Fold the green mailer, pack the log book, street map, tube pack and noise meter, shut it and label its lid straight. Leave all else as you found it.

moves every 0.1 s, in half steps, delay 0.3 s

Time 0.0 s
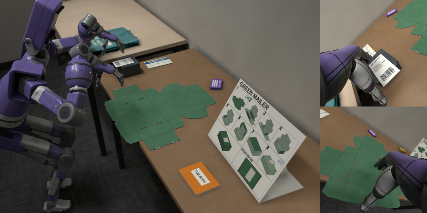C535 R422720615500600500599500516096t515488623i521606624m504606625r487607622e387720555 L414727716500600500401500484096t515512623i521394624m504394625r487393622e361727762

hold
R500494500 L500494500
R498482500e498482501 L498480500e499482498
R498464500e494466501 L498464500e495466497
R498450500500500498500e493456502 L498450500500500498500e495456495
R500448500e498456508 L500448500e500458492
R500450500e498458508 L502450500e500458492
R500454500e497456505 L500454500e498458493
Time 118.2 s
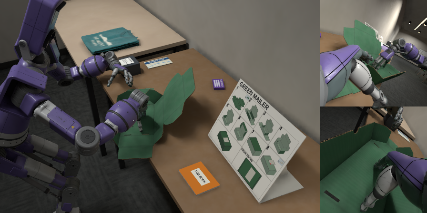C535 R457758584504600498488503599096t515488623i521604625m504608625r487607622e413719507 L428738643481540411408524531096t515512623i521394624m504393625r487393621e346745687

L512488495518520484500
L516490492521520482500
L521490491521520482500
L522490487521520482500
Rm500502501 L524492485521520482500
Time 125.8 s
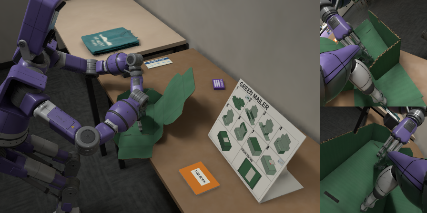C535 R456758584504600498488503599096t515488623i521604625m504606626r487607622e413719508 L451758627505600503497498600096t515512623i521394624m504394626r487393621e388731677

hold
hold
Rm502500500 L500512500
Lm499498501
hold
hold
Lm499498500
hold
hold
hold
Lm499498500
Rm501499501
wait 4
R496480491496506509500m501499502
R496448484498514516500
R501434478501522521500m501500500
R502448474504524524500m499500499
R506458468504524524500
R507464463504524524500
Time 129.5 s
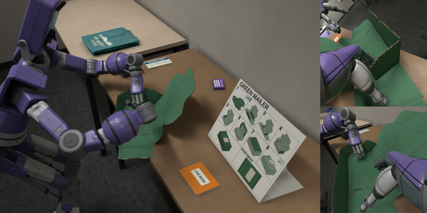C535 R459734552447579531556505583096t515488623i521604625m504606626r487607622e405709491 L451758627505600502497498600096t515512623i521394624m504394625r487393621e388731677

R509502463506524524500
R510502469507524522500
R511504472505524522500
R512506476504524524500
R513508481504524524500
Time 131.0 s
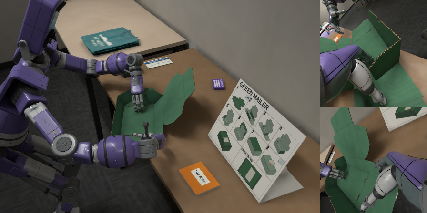C535 R469738534448535578583543536096t515488623i521604625m504606626r487607622e400710486 L451758627505600503497498600096t515512623i521394624m504393625r487393621e388731677

R512522519507524522500
R511520531505524522500 Lm499499501
R504512550502518515500
R499504562502512509500
R498502543501506504500
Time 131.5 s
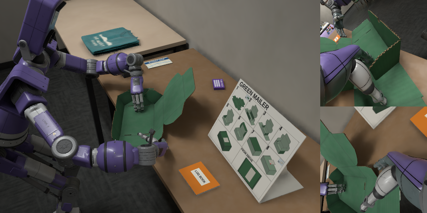C535 R473743536461521590578559520096t515488623i521604625m504606626r487607622e398713486 L451758627505600503497498600096t515512623i521394624m504393625r487393621e388731677

hold
R502502500
hold
hold
hold
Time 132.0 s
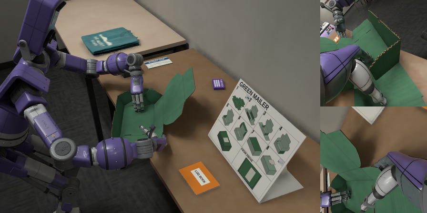C535 R473745546468516593575565514096t515488623i521604625m504606626r487607622e396715485 L451758627505600502497498600096t515512623i521394624m504393625r487393621e388731677

hold
hold
R502502499
hold
hold
R502500500
hold
hold
hold
hold
hold
hold
hold
hold
Lm498499501
hold
hold
Lm499499501
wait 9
R499498506
R493496511
R485490511498502500500
R478484507495506497500
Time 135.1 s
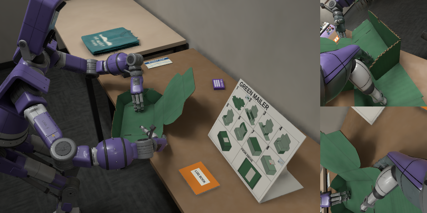C535 R474745546468516593575565514096t515488623i521604625m504606626r487607622e396715486 L451758627505600502497498600096t515512623i521394624m504394625r487393621e388731677

R474480504493508496500 Lm499498500
R472482505495506497500
R475484510495506497500i500502500
R476484515495506497500
R479484518495506497500
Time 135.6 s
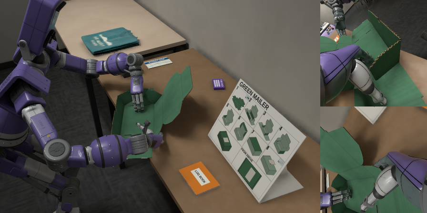C535 R470742548471519594576564510096t515488623i521605624m504606626r487607622e391712481 L451758627505600502497498600096t515512623i521394624m504394626r487393621e388731677

R481486518494504499500
R484488523494504499500
R487488526494506499500m501499500
R487488528494506499500i500498501e498482493 Lm499499501
R489490528494504499500e501484496
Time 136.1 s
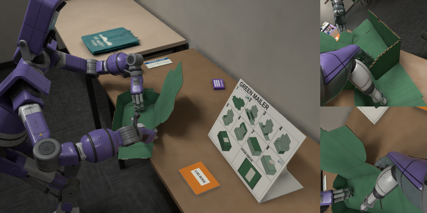C535 R463738552478526594579562501096t515488623i521607623m504607625r487607622e386706475 L451758627505600502497498600096t515512623i521394624m504393625r487393621e388731677

R495494530497504497500i500497501
R501496531496506499500
R503496532496506499500
R503498532496506499500i501498500
R505502530498506500500i501497501
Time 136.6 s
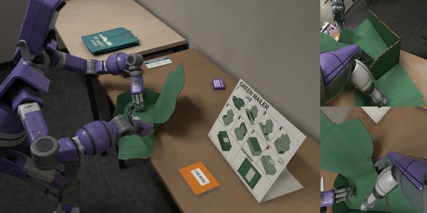C535 R460735558482531593579561495096t515488623i521607624m504606625r487607622e385702474 L451758627505600503497498600096t515512623i521394624m504393625r487393621e388731677

R507504529498506500500i501496501
R507504529498506500500i501494502
R507504529498506500500i501494502
R509506529498508500500i500494502
R513510532499510498500
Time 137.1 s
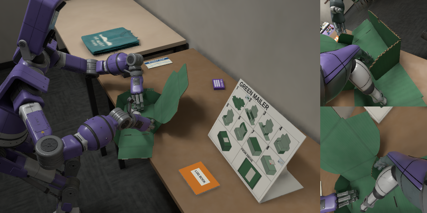C535 R462735566489534593579560488096t515488623i521605624m504606625r487607622e389704477 L451758627505600502497498600096t515512623i521394624m504394625r487393621e388731677

R514514528500508498500i500497501
R513514524500506500500i500503500
R509510515i500507498m499500500
Ri500508498
Rm499501500
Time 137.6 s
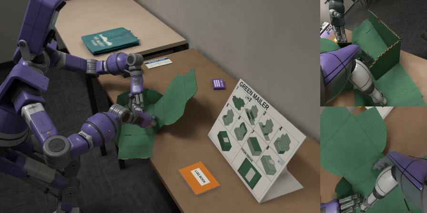C535 R464737574496535593579558481096t515488623i521597627m504606625r487607622e393708480 L451758627505600502497498600096t515512623i521394624m504394625r487393621e388731677

hold
Ri500501500
hold
Rm501500500
hold
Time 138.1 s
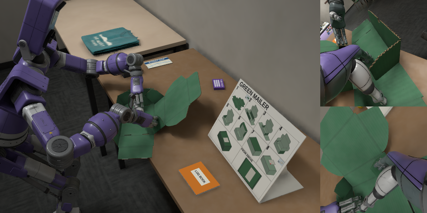C535 R465738576497536593579559480096t515488623i521605624m504606625r487607622e394709482 L451758627505600502497498600096t515512623i521394624m504394625r487393621e388731677

hold
Rm500501500
hold
hold
hold
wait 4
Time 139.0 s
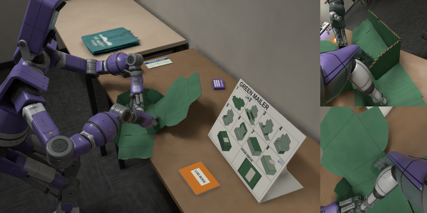C535 R465738576497536593579559480096t515488623i521604625m504606625r487607622e394709482 L451758627505600502497498600096t515512623i521394624m504394625r487393621e388731677

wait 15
Rm499501499
hold
hold
hold
Rm500501500
hold
Rm500501501
hold
Lm500499500
Rm501501500
hold
